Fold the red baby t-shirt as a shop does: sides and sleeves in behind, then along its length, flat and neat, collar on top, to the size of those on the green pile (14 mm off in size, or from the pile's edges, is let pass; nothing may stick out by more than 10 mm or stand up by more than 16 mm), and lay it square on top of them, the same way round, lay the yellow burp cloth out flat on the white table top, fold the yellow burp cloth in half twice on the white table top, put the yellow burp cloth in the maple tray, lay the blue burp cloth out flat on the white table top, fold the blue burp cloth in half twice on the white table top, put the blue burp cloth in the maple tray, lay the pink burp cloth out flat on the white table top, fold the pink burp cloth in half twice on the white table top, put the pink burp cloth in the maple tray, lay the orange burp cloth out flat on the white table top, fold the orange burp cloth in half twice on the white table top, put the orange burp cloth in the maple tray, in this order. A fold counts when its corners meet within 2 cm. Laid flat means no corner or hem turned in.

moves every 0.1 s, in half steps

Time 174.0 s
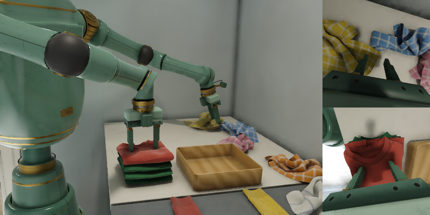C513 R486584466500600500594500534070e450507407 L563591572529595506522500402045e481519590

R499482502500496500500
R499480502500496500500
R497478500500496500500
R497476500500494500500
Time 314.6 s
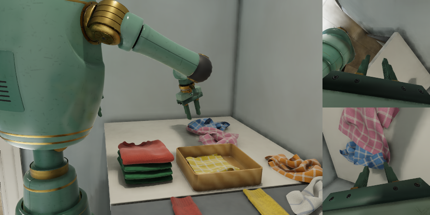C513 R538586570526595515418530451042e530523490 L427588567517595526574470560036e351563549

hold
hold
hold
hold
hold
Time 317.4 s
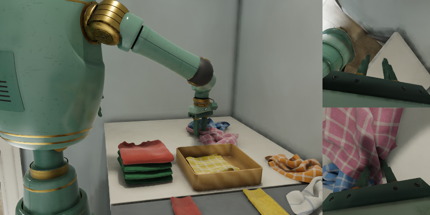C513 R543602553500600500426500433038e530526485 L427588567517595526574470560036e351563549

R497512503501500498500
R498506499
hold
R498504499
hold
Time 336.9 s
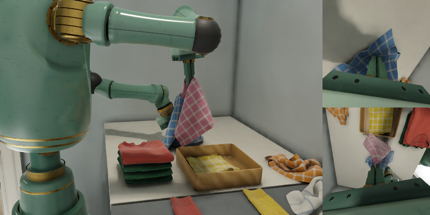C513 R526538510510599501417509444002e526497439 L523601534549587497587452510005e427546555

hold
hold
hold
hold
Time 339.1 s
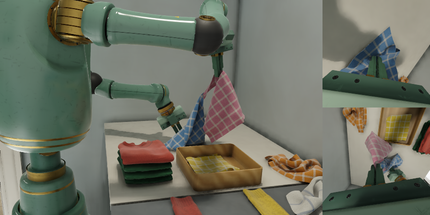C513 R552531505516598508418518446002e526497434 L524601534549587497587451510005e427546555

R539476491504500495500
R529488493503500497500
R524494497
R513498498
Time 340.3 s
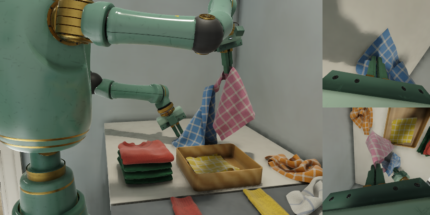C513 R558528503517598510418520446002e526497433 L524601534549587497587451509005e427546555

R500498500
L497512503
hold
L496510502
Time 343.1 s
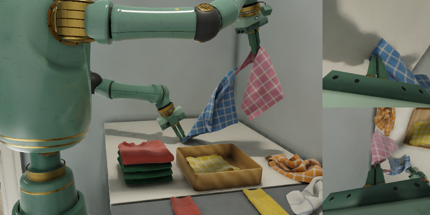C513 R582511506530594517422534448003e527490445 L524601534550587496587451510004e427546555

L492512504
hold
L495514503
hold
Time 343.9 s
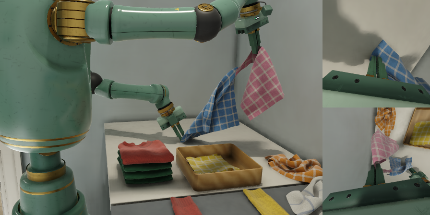C513 R583511506530594517422534448003e527490445 L524601534550587497587451510004e427546555

hold
L493512502
hold
L495514503
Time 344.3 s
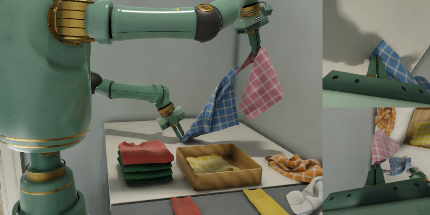C513 R583511507530594517422534448003e527490445 L524601534550587497587451510004e427546555

hold
L493512502
hold
hold
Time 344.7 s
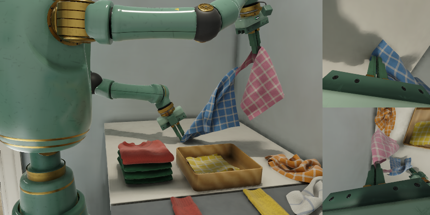C513 R583511507530594517422534448003e527490445 L524601534550587497587451510004e427546555

hold
L495514503
hold
L493512502
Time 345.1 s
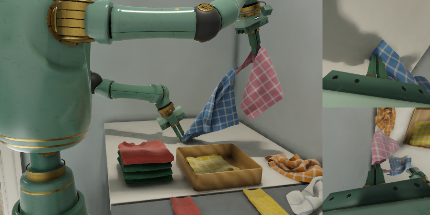C513 R583511506530594517422534448003e527490445 L524601534550587497587451510004e427546555

hold
hold
hold
L495514503
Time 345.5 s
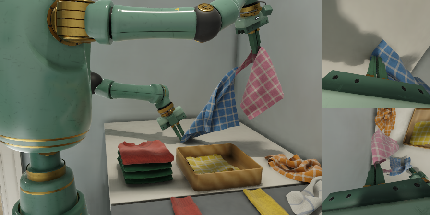C513 R583511506530594517422534448003e527490445 L524601534550587497587451510004e427546555

hold
L493512502
hold
hold
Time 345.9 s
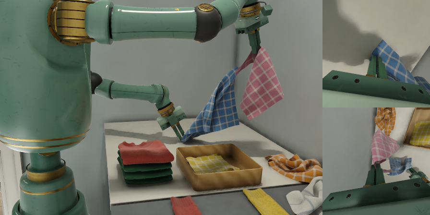C513 R583511506530594517422534448003e527490445 L524601534550587497587451510004e427546555

hold
L495514503
hold
L493512502
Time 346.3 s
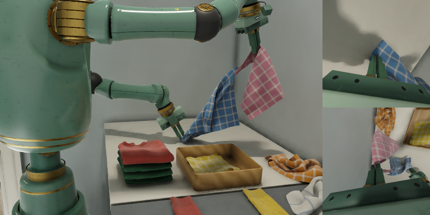C513 R583511506530594517422534448003e527490445 L524601534550587497587451510004e427546555

hold
hold
hold
L495514503
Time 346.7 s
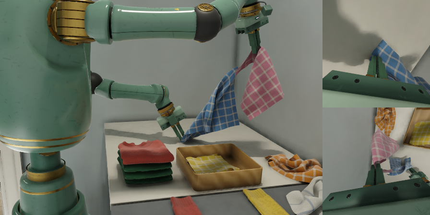C513 R583511506530594517422534448003e527490445 L524601534550587497587451510004e427546555

hold
L493512502
hold
hold
hold
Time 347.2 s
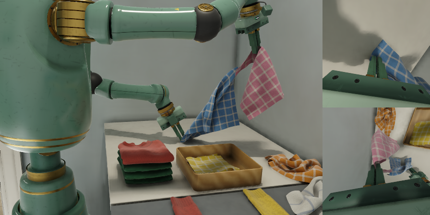C513 R583511506530594517422534448003e527490445 L524601534550587497587451510004e427546555

L495514503
hold
L493512502
hold
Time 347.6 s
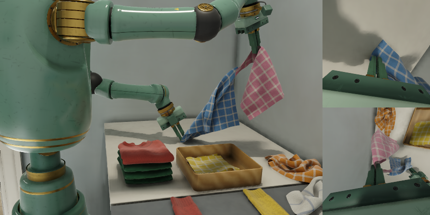C513 R583511506530594517422534448003e527490445 L524601534550587497587451510004e427546555

hold
hold
L495514503
hold
L493512502
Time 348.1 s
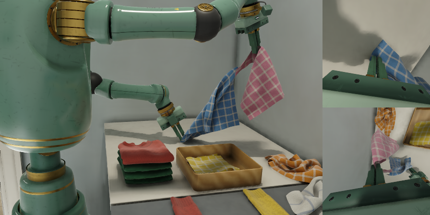C513 R583511506530594517422534448003e527490445 L524601534550587497587451510004e427546555

hold
hold
hold
L495514503
hold
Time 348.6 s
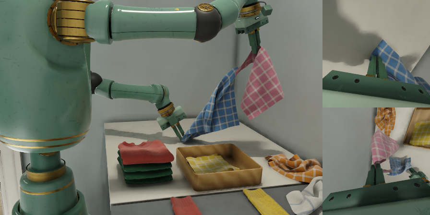C513 R583511506530594517422534448003e527490445 L524601534550587497587451510004e427546555

L493512502
hold
hold
hold
L495514503
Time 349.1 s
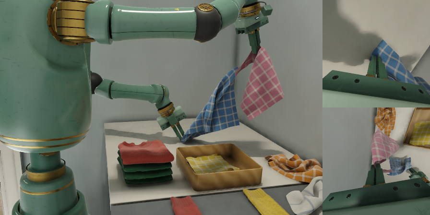C513 R583511506530594517422534448003e527490445 L524601534550587497587451510004e427546555

hold
L493512502
hold
hold
hold
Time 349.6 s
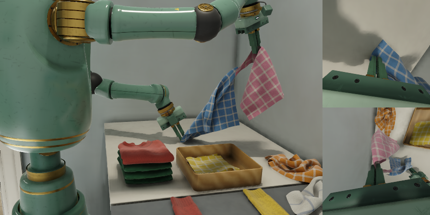C513 R583511506530594517422534448003e527490445 L524601534550587497587451510004e427546555

L495516503
L497518503
L497520503
L497522503
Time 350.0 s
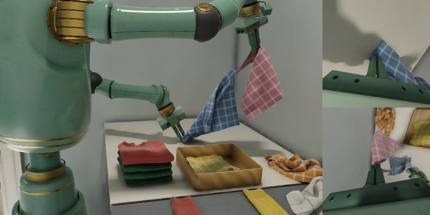C513 R582511506530594517422534448003e527490445 L524601533550587497586451510004e428546554

hold
L496524505
hold
L496524505
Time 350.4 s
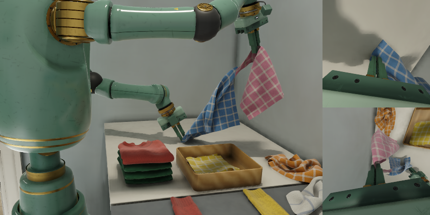C513 R582511506530594517422535448003e527490445 L525601533550587497586451510004e428546554

hold
L496526505
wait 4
R503496500
R506494500
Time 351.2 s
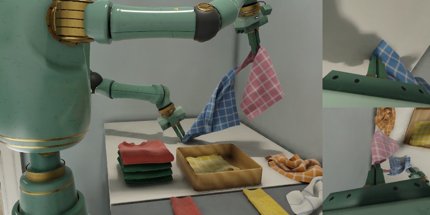C513 R582511506530594517422534448003e527490445 L525601533550587497586451510004e428546554

R510490498
R510488498
R510488498
R510486495
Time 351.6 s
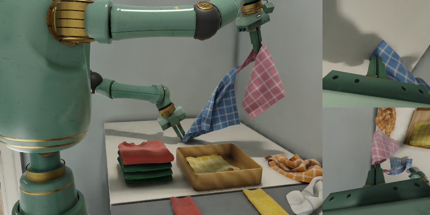C513 R584509506530594517422534448003e526488446 L525601533550587497586451510004e428546554

R510486495
R510486495
R511484496 L493526505
R511482496
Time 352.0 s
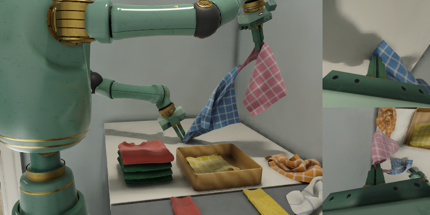C513 R585508505529594517422534448003e526487446 L525601533550586496586450510004e428546554

R511482496 L493528505
R511482496
R510480495
R510480495
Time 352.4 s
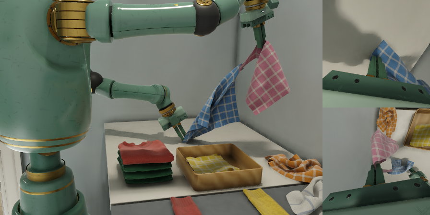C513 R586506505529594517422534447003e526486448 L526601533551586496586450510003e429545554

R511480496
R512478495 L489530507
R512476495 L489532507
R511476493
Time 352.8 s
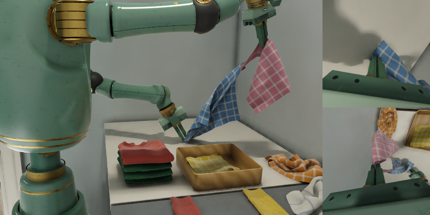C513 R588505505529594517422533447003e526484449 L526601533551586496586449510003e429545554

R511476493
R511478493
R496514505499498502500 L500502500499500502503
hold
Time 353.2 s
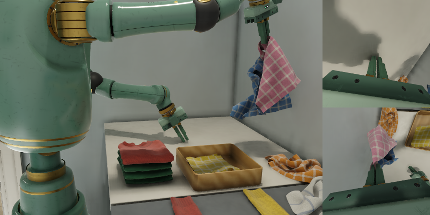C513 R589504504529594517422534448002e526483449 L526602533551586496586450510003e428546554

hold
R496498499500500500500
R498500499
hold
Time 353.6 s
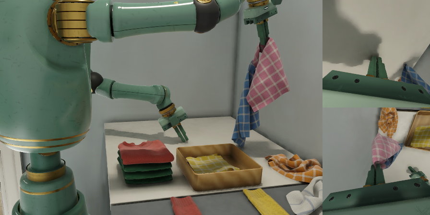C513 R588504504529594517422534448002e526484449 L526602533551586496586450510003e428545554

hold
hold
hold
hold
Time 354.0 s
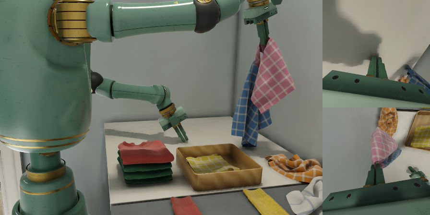C513 R588504504529594517422534448002e526484449 L526602533551586496586450510003e429545554

hold
hold
hold
hold
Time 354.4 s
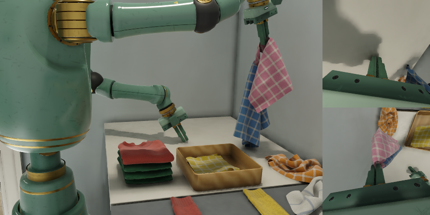C513 R588504504529594517422534448002e526484449 L526602533551586496586450510003e429545554

hold
hold
hold
hold
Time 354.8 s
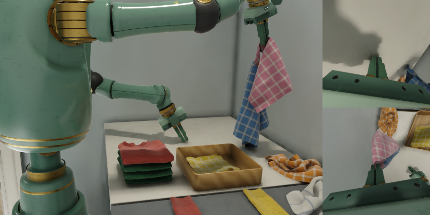C513 R588504504529594517422534448002e526484449 L526602533551586496586450510003e429545554

hold
hold
hold
hold
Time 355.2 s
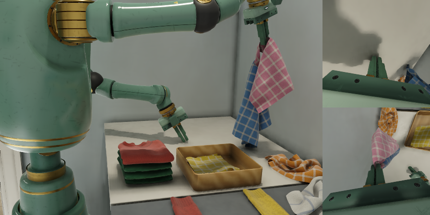C513 R588504504529594517422534448002e526484449 L526602533551586496586450510003e429545554

hold
hold
hold
hold
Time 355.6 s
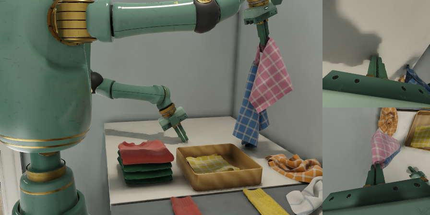C513 R588504504529594517422534448002e526484449 L526602533551586496586450510003e429545554

hold
hold
hold
hold
